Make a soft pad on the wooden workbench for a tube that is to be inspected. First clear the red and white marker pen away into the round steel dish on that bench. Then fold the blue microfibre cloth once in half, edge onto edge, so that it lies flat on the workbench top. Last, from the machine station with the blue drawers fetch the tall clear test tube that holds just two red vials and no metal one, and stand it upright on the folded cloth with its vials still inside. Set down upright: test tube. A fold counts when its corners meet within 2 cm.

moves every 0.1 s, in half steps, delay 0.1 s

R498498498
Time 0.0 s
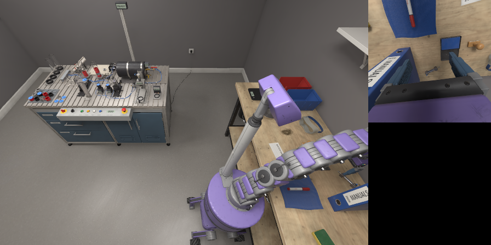C552 R722722347500600500492500600094e667646335

B499503500
R498496498 B495511499
B491522498
B487532497
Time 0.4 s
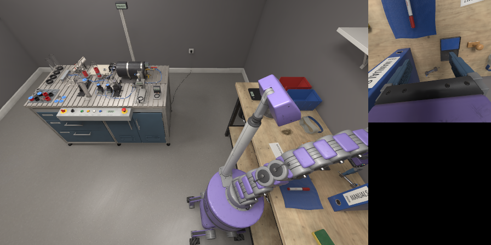C552 R720722349500600501493499600094e664646339

B483542497
B479549496
B477555495
B475558495
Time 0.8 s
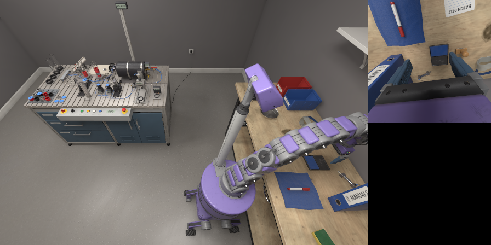C552 R709722372500600500494500600094e655646359

B474560495
B474560495
B476558495
B477554496
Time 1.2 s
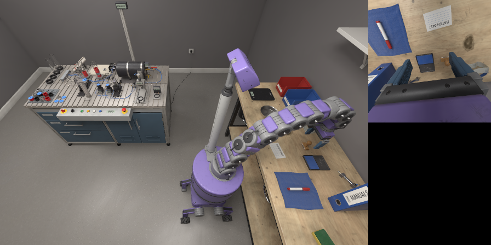C552 R698722393500600500495500600094e642646382

B480548496
B483540497
B487531497
B491521498
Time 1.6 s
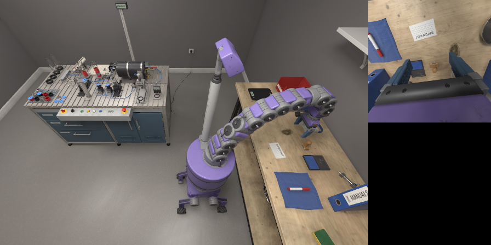C552 R690722409500600500496500600094e634646398

B495510499
hold
hold
hold
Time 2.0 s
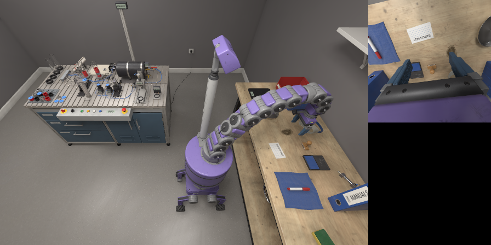C552 R689722410500600500497500600094e633646400

hold
hold
hold
hold
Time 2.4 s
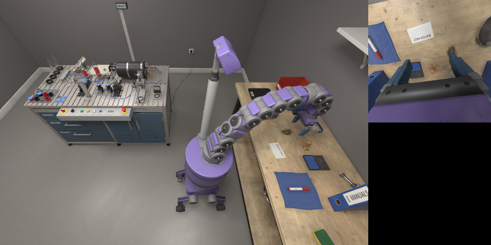C552 R689722411500600500497500600094e633646401

hold
hold
R497504476500500500460
R495514452500500500460
R494522424500502500460
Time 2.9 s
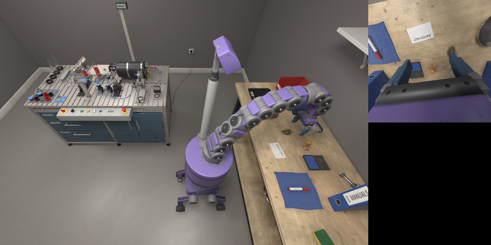C552 R689723408500600500496500600086e633646398

R492528403500502500460
R492532393500500500467
R492532391500500500500
R490534393
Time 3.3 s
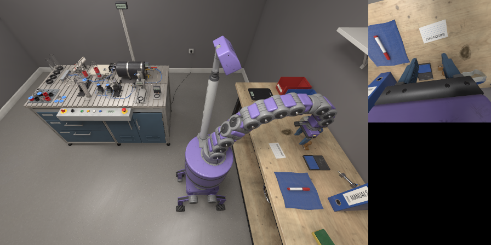C552 R688731384500600500497500600046e633648384

R492532393500502500500
R494532393
R494532391
R492532393
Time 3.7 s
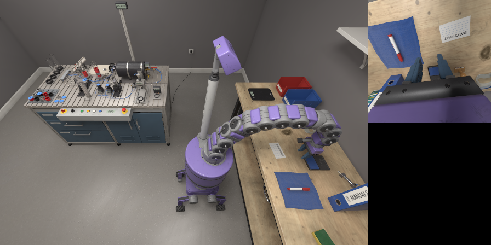C552 R687739361500600501498499600040e634652368

R492532393500502500500
R494532397
R494528405
R494520428
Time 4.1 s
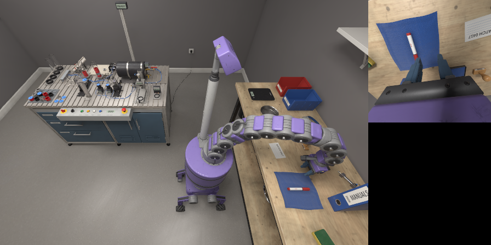C552 R686747339500600501499499600040e635658353

R495514454
R497506478
hold
R498496504
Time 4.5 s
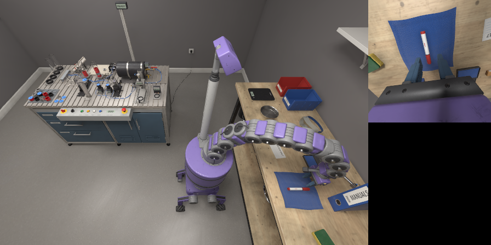C552 R686749332500600501499499600040e635660349

hold
hold
hold
R498496504
R498494506
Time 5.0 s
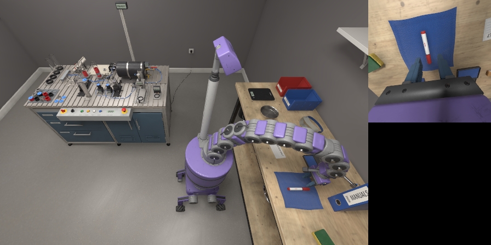C552 R685749332500600501499499600040e635660350

hold
hold
hold
R498514498
R500536494498502500500
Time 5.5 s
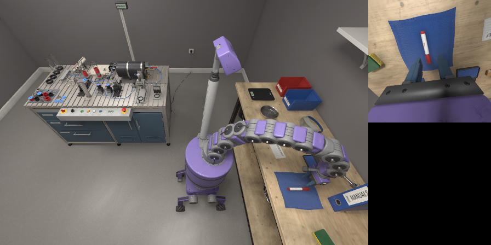C552 R686749333500600501499500600040e636660349

R503558490
R503570490
R501572490500502500500
R500570494
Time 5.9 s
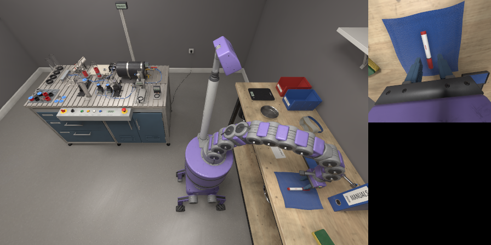C552 R687765330499600500500500600040e640669347

R498556498
R498536500
R496516502
hold
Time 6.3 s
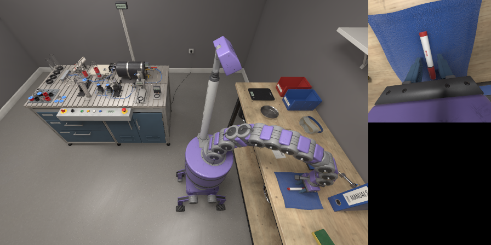C552 R686775330499600500501500600040e643674345

R498496502
hold
hold
R498500502
R498504502
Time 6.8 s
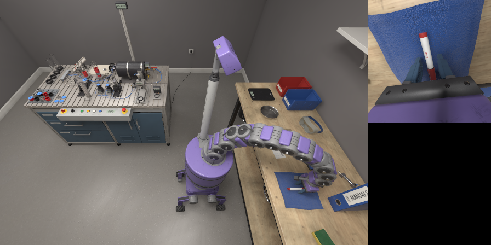C552 R686774330500600500501500600040e643674345

R500506502
R500506502
R498506502
R498506502
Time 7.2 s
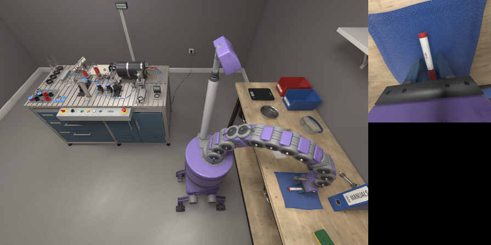C552 R686777330499600500501500600040e643676345

R498506502
R498506502
R498496502
hold
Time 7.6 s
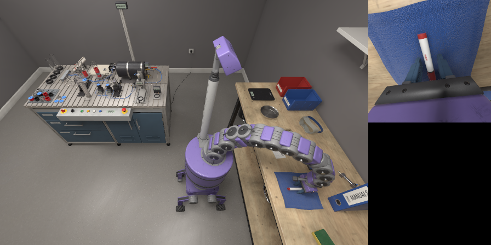C552 R686777330500600500501500600040e643676345

hold
hold
hold
hold
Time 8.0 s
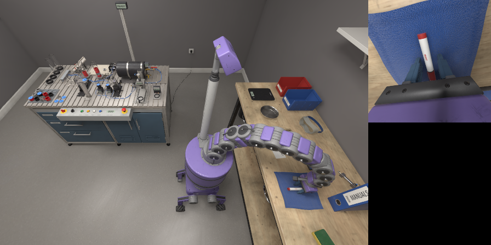C552 R686777330500600500501500600040e643676345

R498494502
R498492502500500500494
R500492502
R500494502500500500494
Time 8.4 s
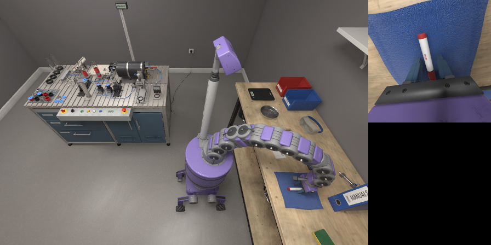C552 R686777330500600500501500600034e643676345

hold
R498496502500500500494
hold
R498498502498500498494
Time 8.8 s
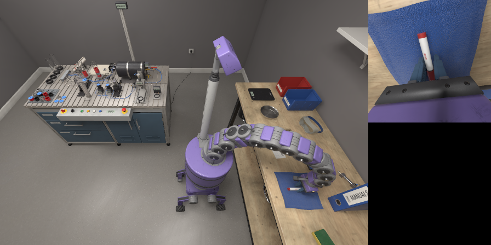C552 R687776330499600500501500600022e643676345

hold
R498496502500500500494
hold
R498494502500500500494
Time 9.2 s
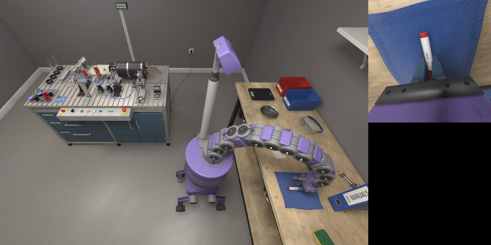C552 R687776330500600500501500600016e643675345

R498486502
R498472502
R498452502
R498434502
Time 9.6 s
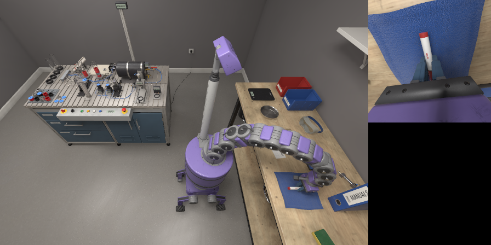C552 R687771330500600499501501600016e641672346

R498424502
R498422502
R498430502
R500442500
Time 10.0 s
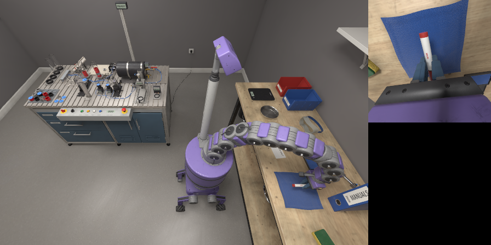C552 R686757330500600499500501600016e637664348

R498468502
R498488502
hold
hold
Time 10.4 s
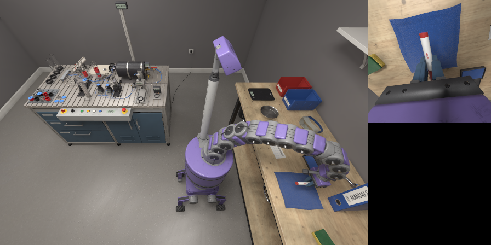C552 R686751330500600500501500600016e637662348

hold
hold
R498496500
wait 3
R499498522
